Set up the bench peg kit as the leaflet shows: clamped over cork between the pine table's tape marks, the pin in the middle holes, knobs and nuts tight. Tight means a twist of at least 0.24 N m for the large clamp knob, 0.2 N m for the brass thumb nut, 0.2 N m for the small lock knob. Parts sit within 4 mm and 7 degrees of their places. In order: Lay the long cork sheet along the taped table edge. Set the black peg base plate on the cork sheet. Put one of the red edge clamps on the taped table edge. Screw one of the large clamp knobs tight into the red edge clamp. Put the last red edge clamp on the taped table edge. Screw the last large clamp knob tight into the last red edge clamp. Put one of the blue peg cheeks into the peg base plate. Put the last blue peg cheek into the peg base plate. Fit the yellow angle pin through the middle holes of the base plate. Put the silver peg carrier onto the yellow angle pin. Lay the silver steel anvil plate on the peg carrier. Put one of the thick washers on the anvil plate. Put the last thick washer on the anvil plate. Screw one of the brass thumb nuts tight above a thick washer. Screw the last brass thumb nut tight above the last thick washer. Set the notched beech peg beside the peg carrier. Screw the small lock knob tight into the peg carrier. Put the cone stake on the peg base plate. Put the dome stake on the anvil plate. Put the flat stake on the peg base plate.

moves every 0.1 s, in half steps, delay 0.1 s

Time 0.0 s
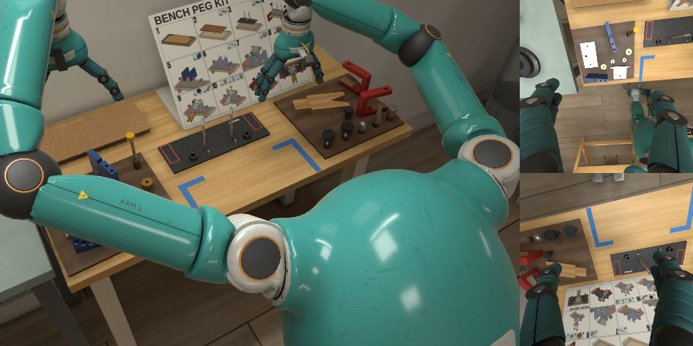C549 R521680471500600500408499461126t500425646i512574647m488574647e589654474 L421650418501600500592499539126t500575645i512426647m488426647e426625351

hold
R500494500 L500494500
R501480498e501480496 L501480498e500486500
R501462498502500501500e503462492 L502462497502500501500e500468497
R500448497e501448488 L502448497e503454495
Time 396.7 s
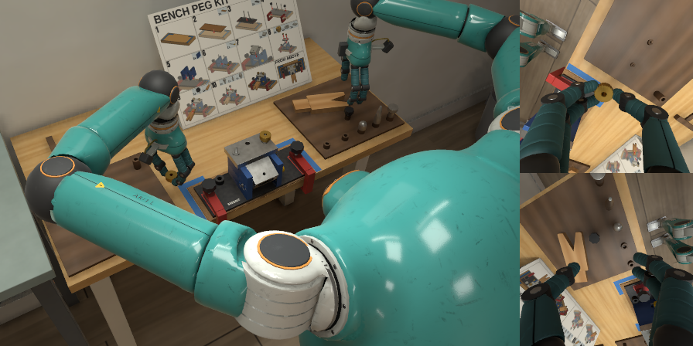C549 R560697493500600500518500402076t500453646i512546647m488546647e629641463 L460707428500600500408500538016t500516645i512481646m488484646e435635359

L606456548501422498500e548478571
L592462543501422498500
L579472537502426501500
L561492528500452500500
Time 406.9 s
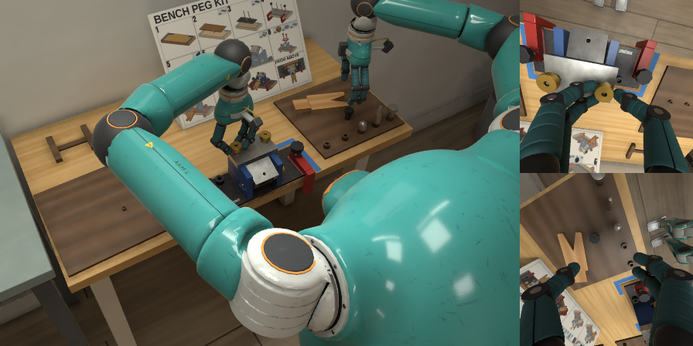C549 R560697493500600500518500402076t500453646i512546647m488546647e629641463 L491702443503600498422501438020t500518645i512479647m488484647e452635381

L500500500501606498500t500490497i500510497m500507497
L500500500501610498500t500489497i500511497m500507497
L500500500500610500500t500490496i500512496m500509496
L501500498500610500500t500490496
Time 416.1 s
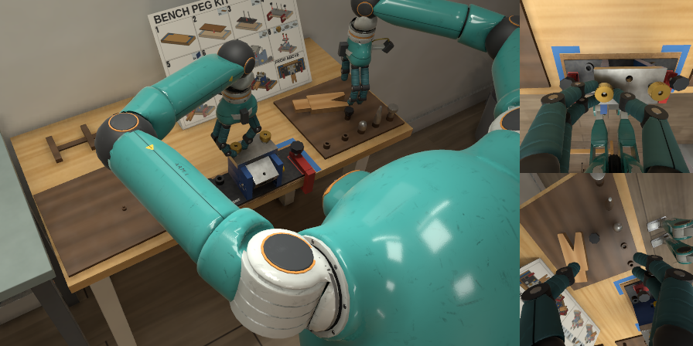C549 R560697493500600500518500402076t500453646i512546647m488546647e629641463 L493703443503600498593498538016t500516646i512481646m488485647e452637381

L493498503503610500500
L493498503503608500500
L495498504501608498500
L495498504501608498500
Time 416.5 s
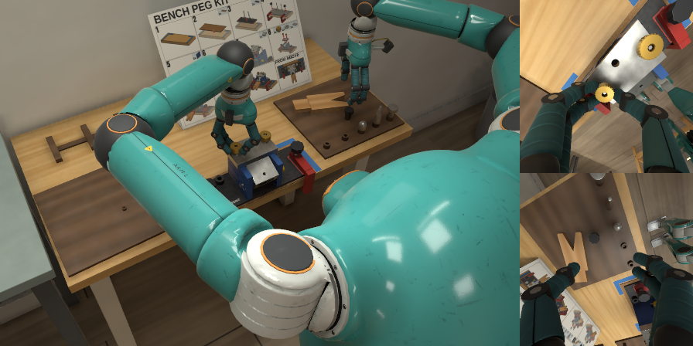C549 R560697493500600500518500402076t500453646i512546647m488546647e629641463 L493703442503600498590497457016t500516646i512481646m488485646e451637381

L495498504501610498500
L497498505503612500500
L497498505503610500500
L498498503501608498500
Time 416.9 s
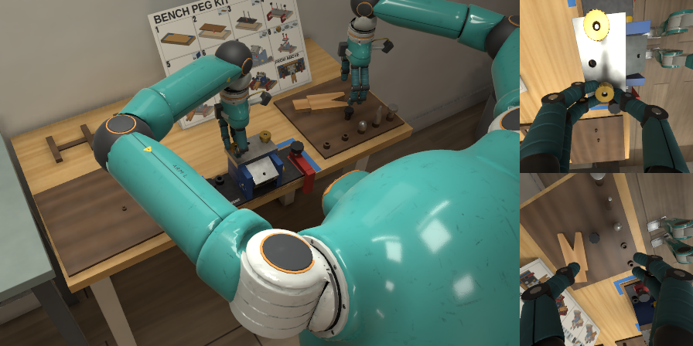C549 R560697493500600500518500402076t500453646i512546647m488546647e629641463 L492703442503600498530497405016t500516646i512481646m488485646e451637380

L499498504501602498500
L500498503500564500500
L500498503500524500500
hold
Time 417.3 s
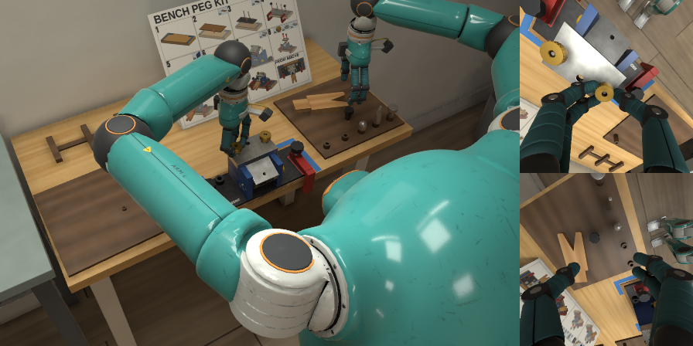C549 R560697493500600500518500402076t500453646i512546647m488546647e629641463 L491703443503600498463499407016t500516646i512481646m488485646e451637381

Lt500487494i500507497m500507497
Lt500490496i500506498m500506498
Lt500496498i500502499m500502499
L502500501t500501500i500499500m500499500
Lt500502500i500498500m500498500
Lt500503500i500497500m500497500
Lt500504500i500496500m500496500
Lt500506500i500496500m500494500
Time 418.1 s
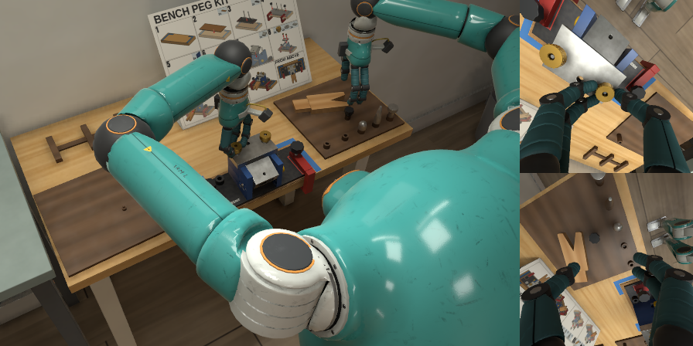C549 R560697493500600500518500402076t500453646i512546647m488546647e629641463 L491703443503600498461499408021t500519646i512479646m488483647e451637381

Li500499500
Lt500502500
hold
L500500500500492500500
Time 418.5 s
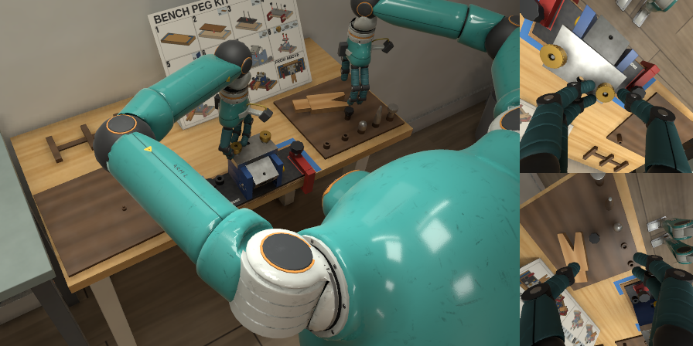C549 R560697493500600500518500402076t500453646i512546647m488546647e629641463 L492703443503600498462499408030t500524646i512476646m488478647e451637381

L500500500500454500500
L501500498499414502500
L501500498499394502500e500492500
L502500501500392503500
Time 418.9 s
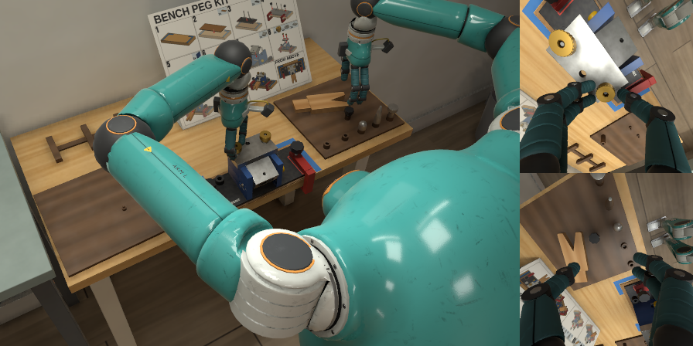C549 R560697493500600500518500402076t500453646i512546647m488546647e629641463 L492703443503600498495498400030t500524646i512477646m488477647e451637381

L502498501500390503500
L503500500500390500500
L502500501500390500500
L502500501499392502500
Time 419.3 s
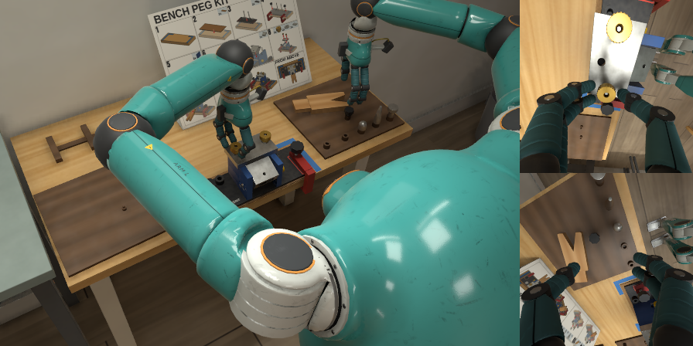C549 R560697493500600500518500402076t500453646i512546647m488546647e629641463 L492703443502600498562497422030t500524646i512477646m488477647e452636381

L502500501499390502500
L500500503500390500500
L500500503500390500500
L499500502499390502500
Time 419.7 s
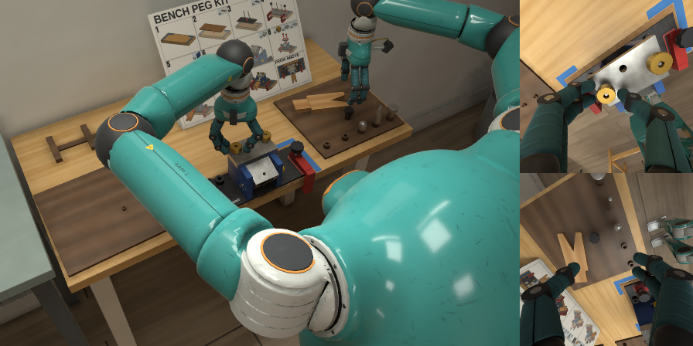C549 R560697493500600500518500402076t500453646i512546647m488546647e629641463 L492703443503600498600497503030t500524646i512477646m488477647e452637381

L499500502499390502500
L499500502500392503500
L499500502499392502500e502492501
L499500502499390502500
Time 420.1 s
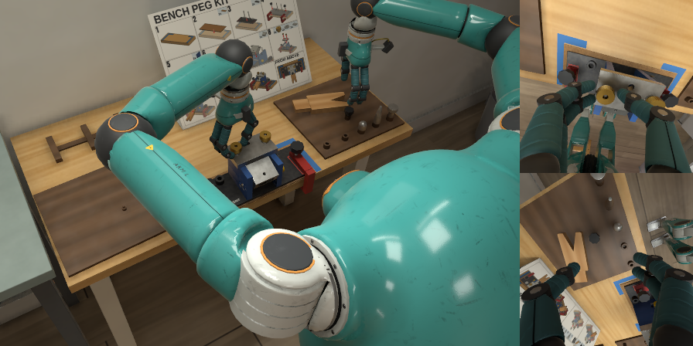C549 R560697493500600500518500402076t500453646i512546647m488546647e629641463 L492703444503600498566499575030t500524646i512477646m488477647e452637381

L499498502499390502500
L498500499499390502500
L498500499499390502500
L497500500499390502500
